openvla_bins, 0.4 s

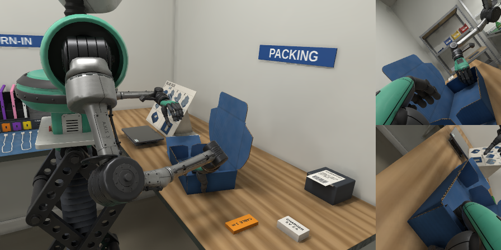R 52 228 968, 15 89 44, -44 -34 83, 3, tips 16 37 123, 19 55 125, 4 54 124, -13 52 121, -27 50 109. L -77 -15 1287, 26 93 -25, -42 34 84, 68, tips 15 -8 124, 21 -90 125, 4 -90 125, -12 -91 122, -27 -87 109. Base. Camera 524, 4 -95 -30

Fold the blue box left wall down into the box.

128 128 128 128 128 128 0 127 124 132 128 128 128 128 129 129 128 129 129 127 128 128 128 130 161 128 132 130 83 128 118 128 128 142 128 128 141 128 128 141 128 128 140 128 128 128 128
